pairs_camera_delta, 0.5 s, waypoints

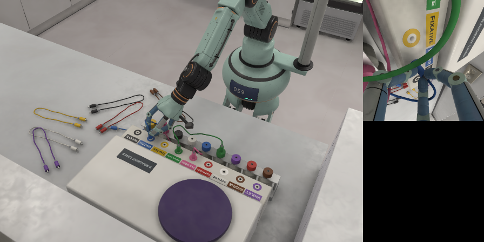R -104 35 1215, -61 71 35, -70 -27 -66, 11, tips 0 -20 146, 9 5 144, -9 4 144. Base. Camera 1027, 1 -71 -70

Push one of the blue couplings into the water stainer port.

position x=+0 y=+8 z=+8 rotation rx=+0.4 ry=+0.2 rz=-0.2 grip=-11 thumb thumb_x=+0 thumb_y=+0 thumb_z=+0 index index_x=-10 index_y=-5 index_z=-6 middle middle_x=+10 middle_y=-4 middle_z=-5 | base forward=+0 left=+0 turn_left=+0.0
